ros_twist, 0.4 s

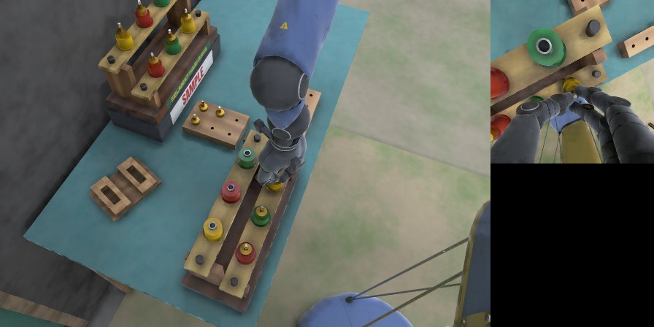R 523 -188 170, 2 -11 -99, -46 -88 9, 0, tips 0 -8 176, 15 14 179, -15 4 175. Base. Camera 425 231 944, 20 -46 -86, -90 -43 2

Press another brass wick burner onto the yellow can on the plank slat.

twist: {linear: {x: -0.002, y: 0.000, z: -0.017}, angular: {x: 0.00, y: 0.00, z: 0.00}}
gripper: {position: 0.000}
thumb: {thumb_x: 0.000, thumb_y: 0.000, thumb_z: 0.000}
index: {index_x: 0.000, index_y: 0.000, index_z: 0.000}
middle: {middle_x: 0.000, middle_y: 0.000, middle_z: 0.000}
cmd_vel: {linear: {x: 0.000, y: 0.000}, angular: {z: 0.000}}
